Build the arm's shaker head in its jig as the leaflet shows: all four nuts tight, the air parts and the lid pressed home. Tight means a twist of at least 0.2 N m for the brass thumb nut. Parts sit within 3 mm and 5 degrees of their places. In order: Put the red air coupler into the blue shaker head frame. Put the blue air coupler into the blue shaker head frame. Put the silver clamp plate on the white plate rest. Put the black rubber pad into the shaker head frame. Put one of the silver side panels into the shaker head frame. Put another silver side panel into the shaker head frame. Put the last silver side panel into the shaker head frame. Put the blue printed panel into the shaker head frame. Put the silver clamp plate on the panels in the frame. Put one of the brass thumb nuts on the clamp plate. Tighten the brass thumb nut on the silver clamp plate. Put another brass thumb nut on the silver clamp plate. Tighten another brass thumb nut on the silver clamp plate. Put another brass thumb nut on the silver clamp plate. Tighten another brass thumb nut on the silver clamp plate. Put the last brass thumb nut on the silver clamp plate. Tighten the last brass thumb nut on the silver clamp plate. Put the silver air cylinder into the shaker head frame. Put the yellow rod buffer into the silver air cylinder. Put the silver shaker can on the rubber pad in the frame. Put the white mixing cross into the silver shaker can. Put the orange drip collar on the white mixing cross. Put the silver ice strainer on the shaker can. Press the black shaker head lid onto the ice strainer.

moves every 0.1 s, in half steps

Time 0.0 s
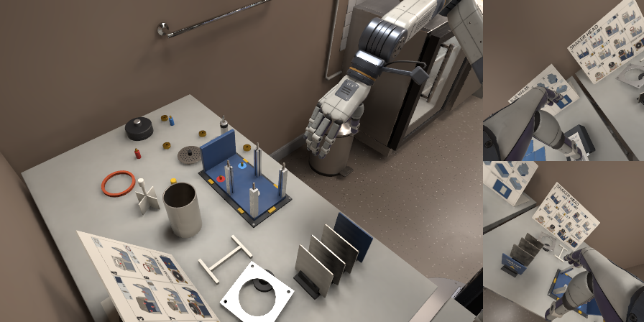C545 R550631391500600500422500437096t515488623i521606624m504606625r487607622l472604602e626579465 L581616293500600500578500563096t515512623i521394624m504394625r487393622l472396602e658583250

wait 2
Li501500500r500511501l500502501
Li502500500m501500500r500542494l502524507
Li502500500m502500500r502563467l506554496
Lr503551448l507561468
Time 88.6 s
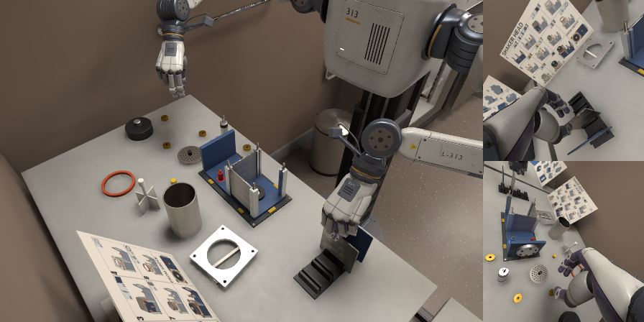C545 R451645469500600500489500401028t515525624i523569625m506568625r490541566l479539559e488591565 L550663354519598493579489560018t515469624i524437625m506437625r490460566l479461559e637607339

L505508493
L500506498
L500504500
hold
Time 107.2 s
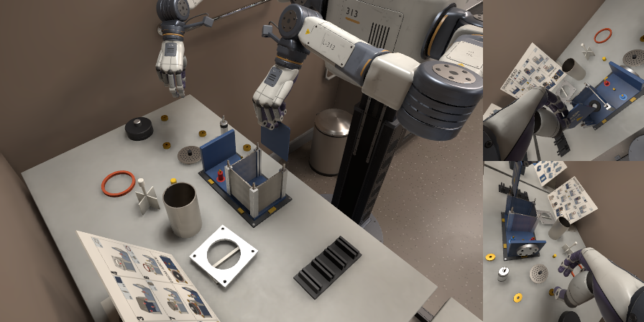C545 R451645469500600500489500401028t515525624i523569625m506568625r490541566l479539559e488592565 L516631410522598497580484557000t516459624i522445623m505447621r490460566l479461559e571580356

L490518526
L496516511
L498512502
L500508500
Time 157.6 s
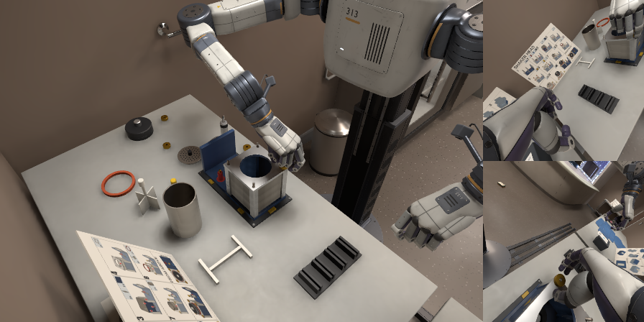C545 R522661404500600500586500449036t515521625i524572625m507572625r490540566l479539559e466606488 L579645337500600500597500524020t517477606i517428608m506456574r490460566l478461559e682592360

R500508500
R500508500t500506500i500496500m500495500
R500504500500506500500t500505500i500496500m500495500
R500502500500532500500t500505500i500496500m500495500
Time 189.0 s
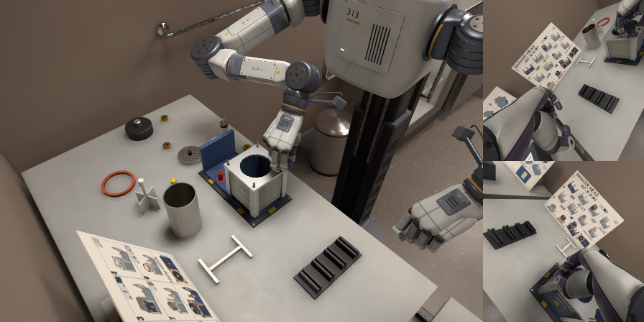C545 R523662403500600499446500416000t528549618i522558623m506562624r490543556l478542550e475627480 L579646337500600500597500524020t517477606i517428608m506456574r490460566l478461559e682592360

Rt493507498i499492498m500489496
Rt493503499i500495498m500492496r500500501l500500501
Rt492489503i500504500m500500499r500500503l500499503
Rt490476506i501512502m500508501r500498508l500499505
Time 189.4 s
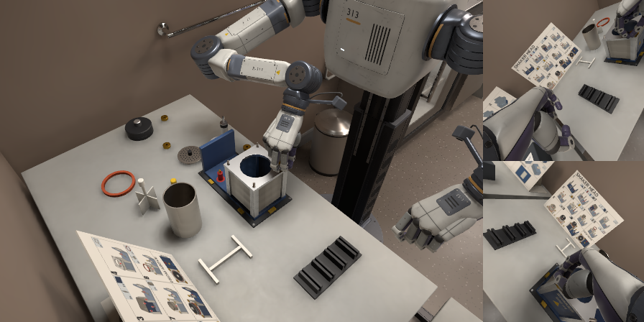C545 R523662403500600499445500416000t528548618i523559624m506562624r490542558l478541552e475627480 L579646337500600500597500524020t517477606i517428608m506456574r490460566l478461559e682592360

Rt489472506i501514502m500510501r500498505l501498505
Rt487469506i501511501m500510501r500499503
Rt485470504i500505500m500505500r500500502l500500502
R498504502502498500500t490486501l500500502
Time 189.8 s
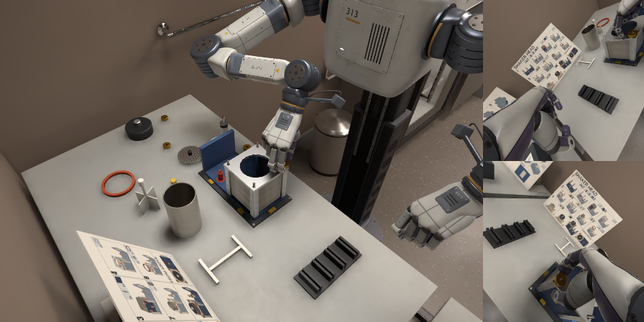C545 R522662405500600500445500416042t514515624i524572625m506573625r490541563l478540557e474627481 L578645338500600500597500524020t517477606i517428608m506456574r490460566l478461559e682592360

Rt498501500r500500502
Rt502507500r500500502
Rt503507500l500500501
Rr500499501
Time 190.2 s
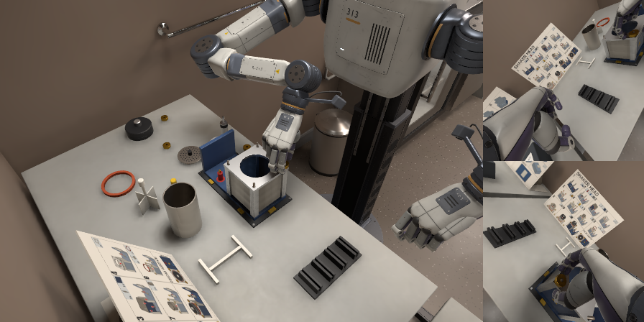C545 R523662404500600500446500416038t515520624i524572625m506573625r490541566l478540558e474626480 L579645337500600500597500524020t517477606i517428608m506456574r490460566l478461559e682592360

hold
Rt500501500
Rl501499501
hold
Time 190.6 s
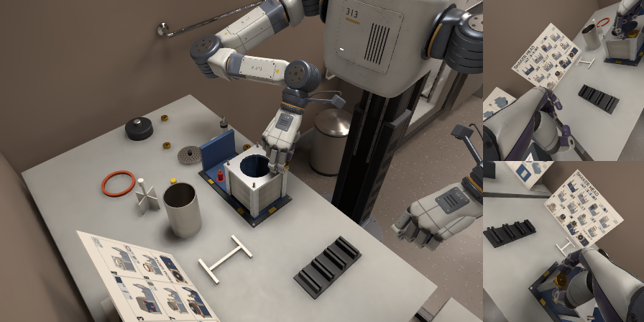C545 R523662404500600500446500416037t515521625i524572625m506573625r490540566l479539559e474626480 L579645337500600500597500524020t517477606i517428608m506456574r490460566l478461559e682592360

hold
hold
R500490502
R500480500
R500474500
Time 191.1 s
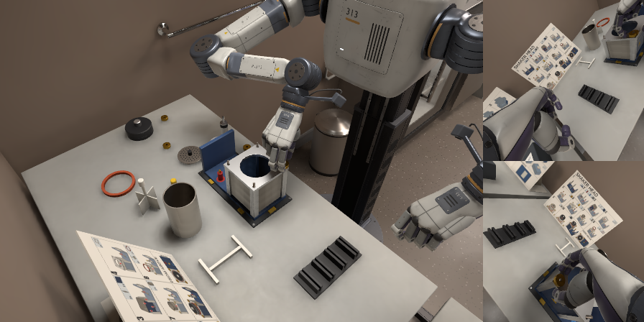C545 R523660404500600500446500416037t515521625i524572625m506573625r490540566l479539560e474626480 L578645337500600500597500524020t517477606i517428608m506456574r490460566l478461559e682592360

R500478500
R500486500e495486497
hold
hold
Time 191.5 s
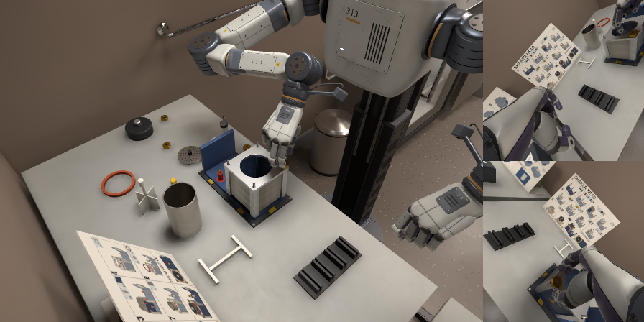C545 R523657404500600500446500416037t515521625i524572625m506573625r490540566l479539560e474623479 L579645337500600500597500524020t517477606i517428608m506456574r490460566l478461559e682592360

hold
hold
R493490505500498500500
R484482511500496500500
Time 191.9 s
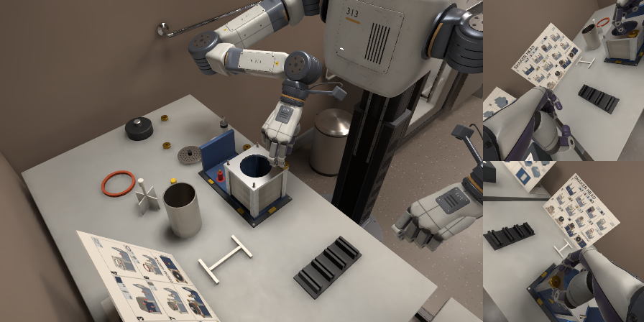C545 R522656405500600500447500415037t515521625i524572625m506573625r490540566l479539560e473623480 L579645337500600500597500524020t517477606i517428608m506456574r490460566l478461559e682592360

R467478522500492500500
R451482531500490500500
R429488545500484500500
R412494556500480500500
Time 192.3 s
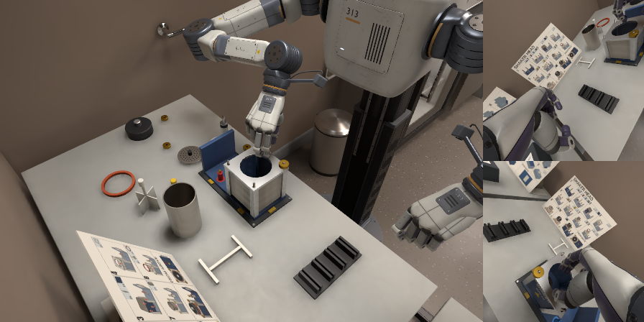C545 R511653412500600501454500411037t515521625i524572625m506573625r490540566l479539560e469619493 L579645337500600500597500524020t517477606i517428608m506456574r490460566l478461559e682592360

R398508566500476500500
R391518572500476500500e498460667
R383526575500474498500
R385528575500474498500
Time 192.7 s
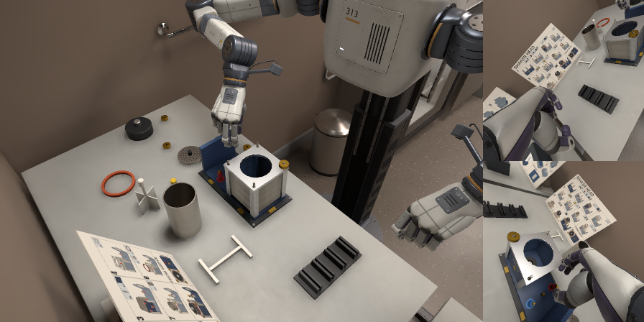C545 R488656426500600501471501404037t515521625i524572625m506573625r490540566l479539560e468612525 L579645337500600500597500524020t517477606i517428608m506456574r490460566l478461559e682592360

R387528572498474500500
R387528572498474500500
R385528573500474500500
R383528575500474500500
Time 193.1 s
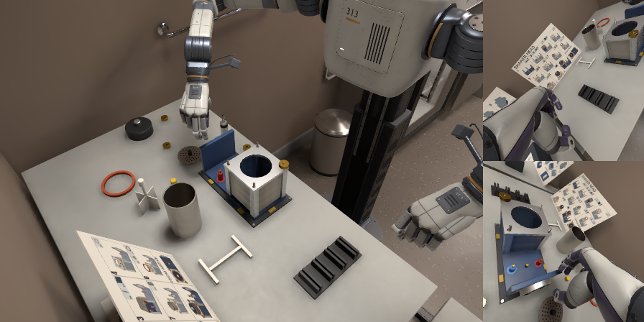C545 R465662441500600500488500401037t515521625i524572625m506573625r490540566l479539560e474605545 L579645337500600500597500524020t517477606i517428608m506456574r490460566l478461559e682592360

R385528573500474500500
R385532573500472500500
R396540567500474502500
R405550561500476502500
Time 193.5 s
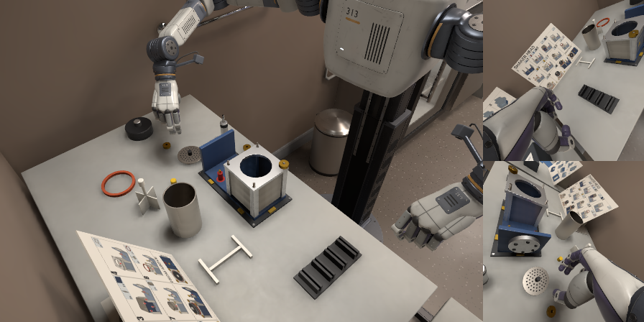C545 R443669456500600500506500400037t515521625i524572625m506573625r490540566l479539560e477605550 L579645337500600500597500524020t517477606i517428608m506456574r490460566l478461559e682592360

R423562550500480500500
R438570539500484500500e489524473
R460572525500490502500e492520477
R474564517500494502500
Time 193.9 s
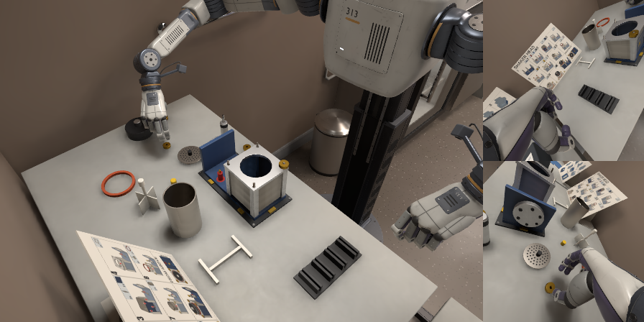C545 R432681462500600500515500401037t515521625i524572625m506573625r490540566l479539560e475609545 L578645337500600500597500524020t517477606i517428608m506456574r490460566l478461559e682592360

R489552508
R498536502
R500520500
R500510500
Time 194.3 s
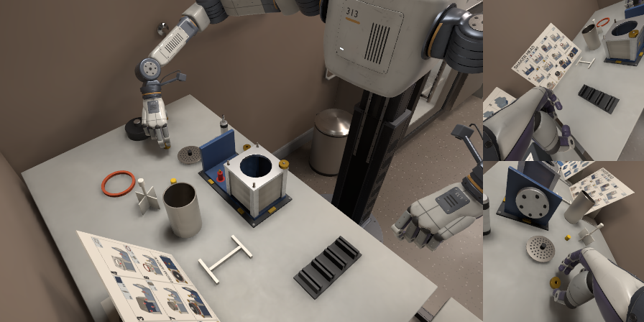C545 R431689463500600500516500401037t515521625i524572625m506573625r490540566l479539560e475613543 L579645337500600500597500524020t517477606i517428608m506456574r490460566l478461559e682592360

hold
hold
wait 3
R500516500
R498532500
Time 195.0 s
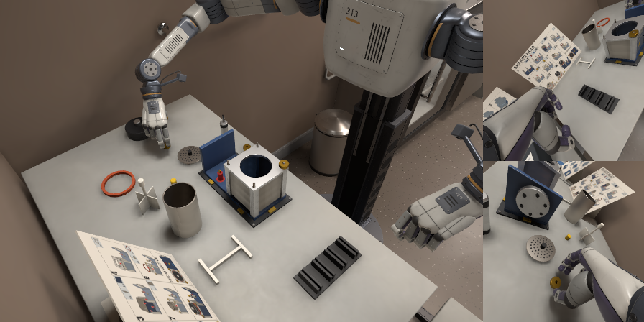C545 R431690463500600500516500401037t515521625i524572625m506573625r490540566l479539560e475613543 L579645337500600500597500524020t517477606i517428608m506456574r490460566l478461559e682592360

R500536498
R498526498
R500514500
hold
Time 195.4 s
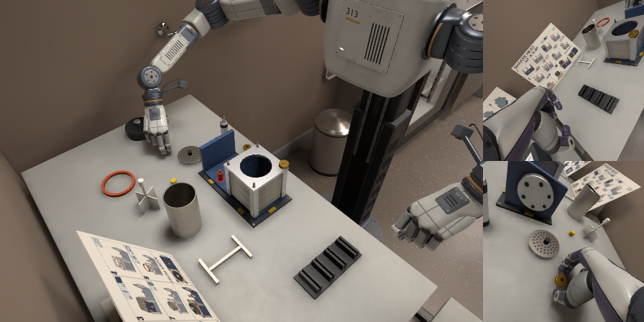C545 R431696463500600500516500401037t515521625i524572625m506573625r490540566l479539560e475616541 L578645337500600500597500524020t517477606i517428608m506456574r490460566l478461559e682592360

R500500500
hold
hold
Rt500505500i500495500m500496500
hold
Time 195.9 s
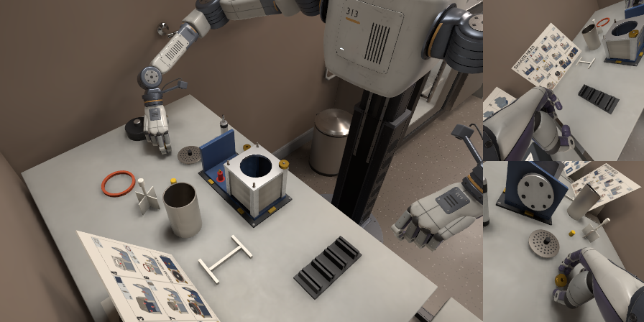C545 R431696463500600500516500401035t515522625i524572625m506572625r490540566l479539560e475616541 L579645337500600500597500524020t517477606i517428608m506456574r490460566l478461559e682592360

Rt500505500i500495500m500496500
Rt500505500i500495500m500496500
Rt500505500i500495500m500496500
Rt500505500i500495500m500496500
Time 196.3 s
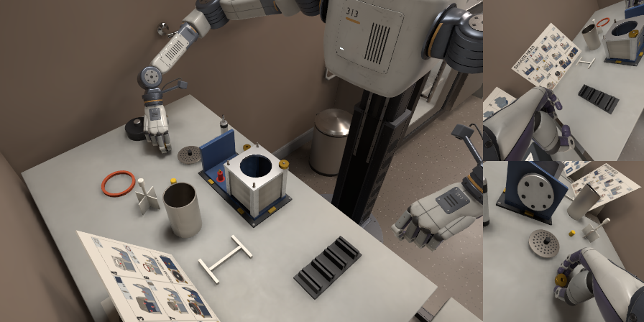C545 R431696463500600500516500401023t515527625i524565625m506567625r490540566l479539560e475616541 L579645337500600500597500524020t517477606i517428608m506456574r490460566l478461559e682592360

Rt500501500i500499500m500496500
Rm500496500
Rt500504499i500497499m501500500
Rt501510498i499495499m500498499r500501499l500500499
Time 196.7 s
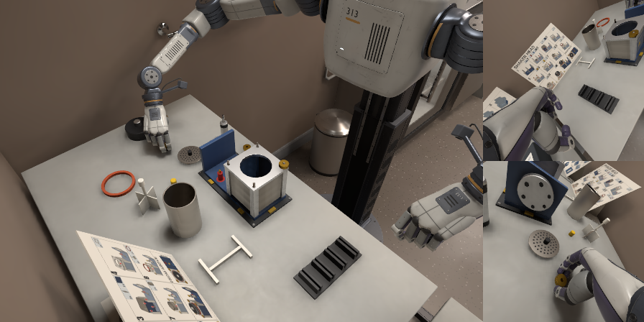C545 R431696463500600500516500401022t515527625i524564626m506564626r490540566l479539560e475616541 L579645337500600500597500524020t517477606i517428608m506456574r490460566l478461559e682592360

Rt501512497i499494499r500500497l500500497
Rm500496498l501500497
R500494500i499494498r500500497
R500482500m500495498r500500497l501501497
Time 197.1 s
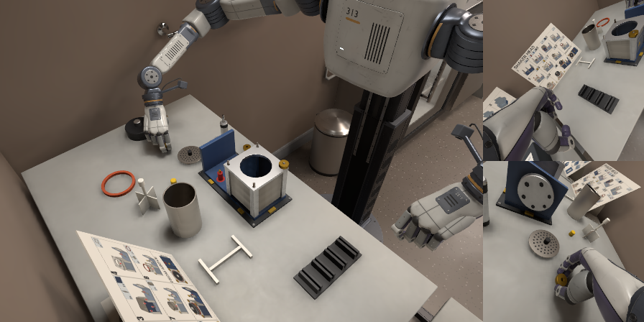C545 R431696463500600500516500401019t515530624i524563626m506565625r490540563l479539557e475616541 L579645337500600500597500524020t517477606i517428608m506456574r490460566l478461559e682592360

R500472500t501511497r500500497
R500468500r500500497l500500498
R500476500r500500497l500500498
R500486500i499493498l500500498
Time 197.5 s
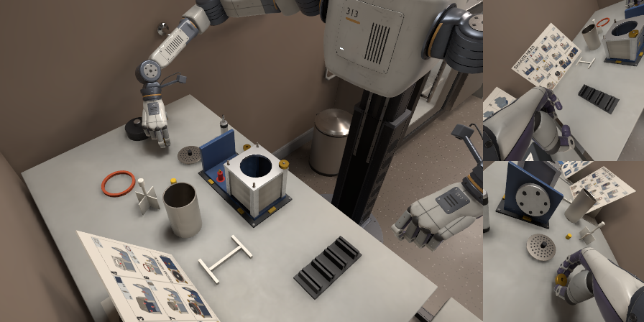C545 R431690463500600500516500401019t515530624i524563625m506564625r490540559l479540554e475614542 L579645337500600500597500524020t517477606i517428608m506456574r490460566l478461559e682592360

Rr500501498l500501498
Rt501512497
Rm500494498r499501499l500501499
Rt502512497r499501499l500501499
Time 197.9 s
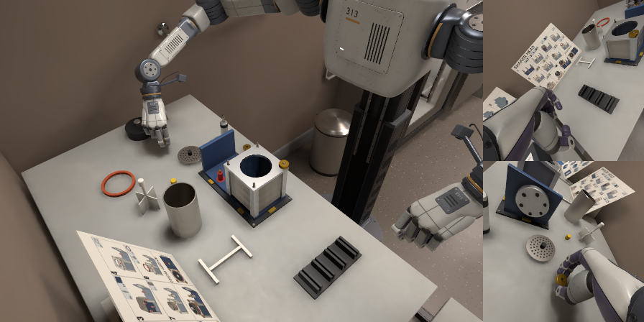C545 R431690463500600500516500401019t514530624i524563625m506564625r490541557l479541552e475613543 L579645337500600500597500524020t517477606i517428608m506456574r490460566l478461559e682592360

hold
R502498498t502513496r500501499l500501499
R503488493i499493498r500502499
R508474486t502514496m499494498
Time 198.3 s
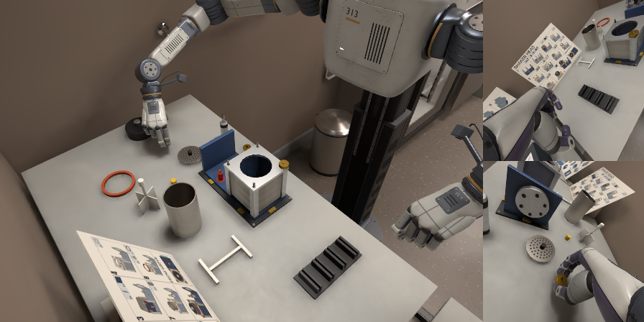C545 R431690463500600500516500401019t515530624i524563625m507564625r490542556l478542551e475613543 L579645337500600500597500524020t517477606i517428608m506456574r490460566l478461559e682592360

R516460473
R527454455
R539446434
R549442417e486488476
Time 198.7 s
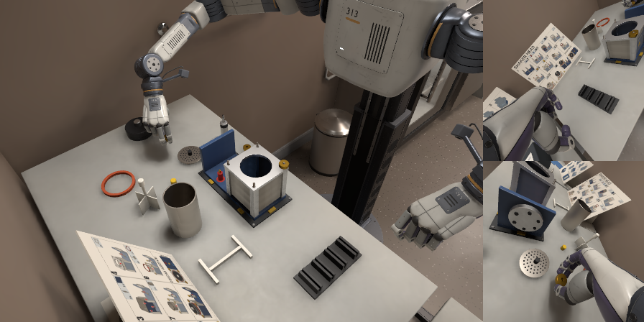C545 R436680455500600500516500401019t515530624i524563625m506564625r490543556l478542551e474611542 L579645337500600500597500524020t517477606i517428608m506456574r490460566l478461559e682592360

R558444399e479488459
R565452391
R574454388
R577456393
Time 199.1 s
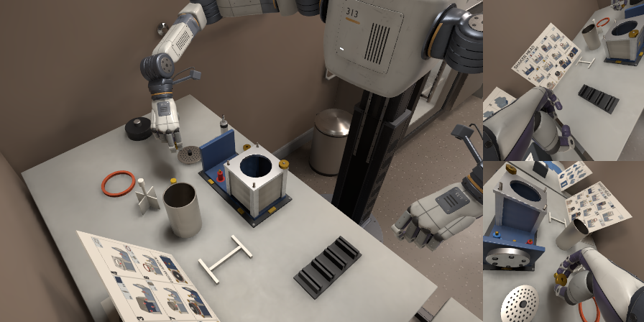C545 R448670434500600500516500401019t515530624i524563625m506564625r490543556l478542551e470610532 L579645337500600500597500524020t517477606i517428608m506456574r490460566l478461559e682592360

R584454396
R589456402e482494428
R594456407e483488426
R599456412
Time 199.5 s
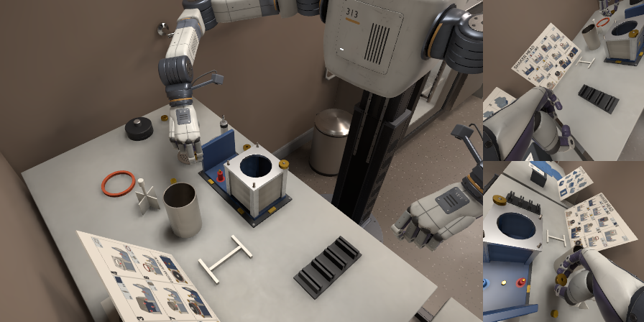C545 R466661413500600500516500401019t515530624i524563625m506564625r490543556l478542551e466609518 L579645337500600500597500524020t517477606i517428608m506456574r490460566l478461559e682592360

R606456419
R606458423
R604468429
R597480437
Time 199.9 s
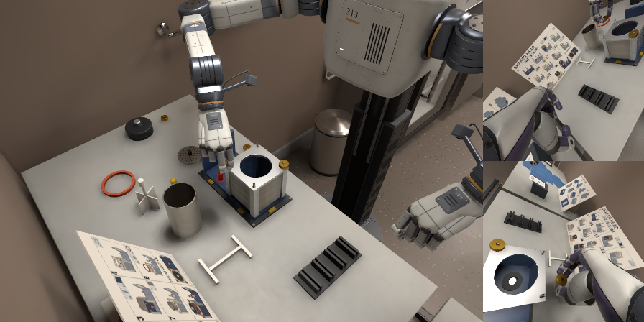C545 R487653398500600500516500401019t515530624i524563625m506564625r490543556l478542551e465608501 L579645337500600500597500524020t517477606i517428608m506456574r490460566l478461559e682592360

R582494447e508498428
R564502459
R542512472
R528520483
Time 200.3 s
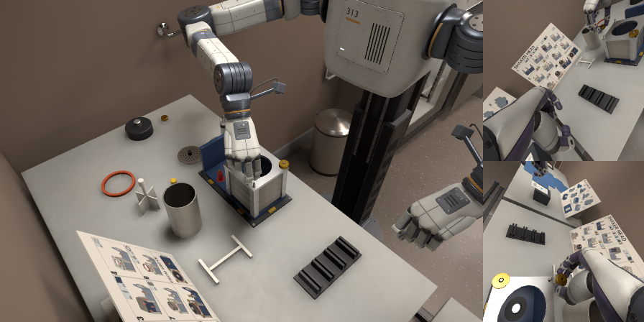C545 R501653389500600500516500401019t515530624i524563625m506564625r490543556l478542551e466608489 L579645337500600500597500524020t517477606i517428608m506456574r490460566l478461559e682592360

R513518492
R504512497
R500506500
R500504502
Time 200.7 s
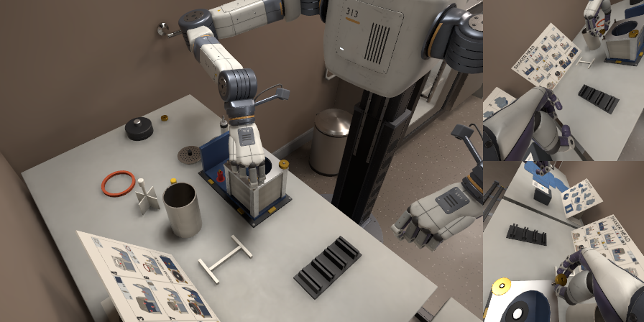C545 R502656387500600500516500401019t515530624i524563625m506564625r490543556l478542551e467610488 L579645337500600500597500524020t517477606i517428608m506456574r490460566l478461559e682592360

hold
R500502500
hold
hold
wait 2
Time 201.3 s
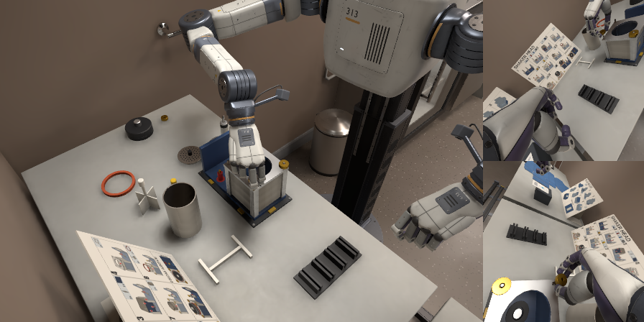C545 R502656387500600500516500401019t515530624i524563625m506564625r490543556l478542551e467610488 L579645337500600500597500524020t517477606i517428608m506456574r490460566l478461559e682592360

hold
R501506504
R501514504
R501518504
R500514502
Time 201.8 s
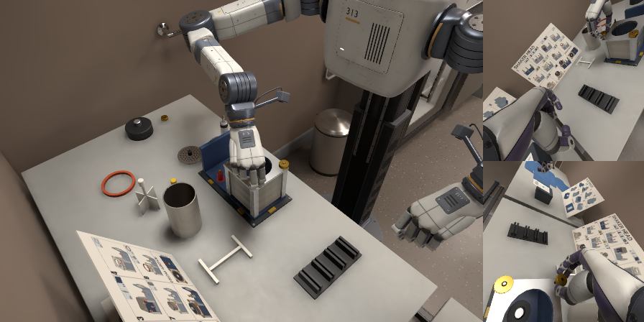C545 R503659388500600500516500401019t515530624i524563625m506564625r490543556l478542551e467611488 L579645337500600500597500524020t517477606i517428608m506456574r490460566l478461559e682592360

R500508500
hold
hold
Rt501513497i498492498
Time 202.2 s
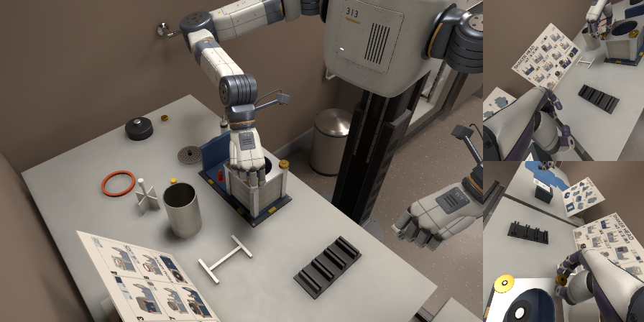C545 R503660388500600500516500401019t515530624i524563625m506564625r490543556l478542551e467612488 L579645337500600500597500524020t517477606i517428608m506456574r490460566l478461559e682592360

hold
R500504500
R500512500
R500514500500518500500
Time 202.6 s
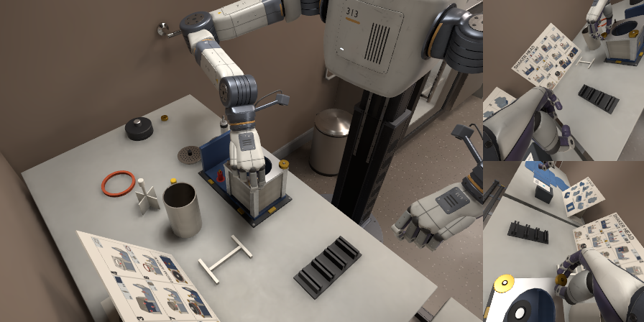C545 R503661388500600500516500401019t515530625i524563626m506564625r490543556l478542551e468613489 L579645337500600500597500524020t517477606i517428608m506456574r490460566l478461559e682592360

R502508500500552500500
R502502500500578500500
R502502500500590502500
R502502498500592502500e521520446
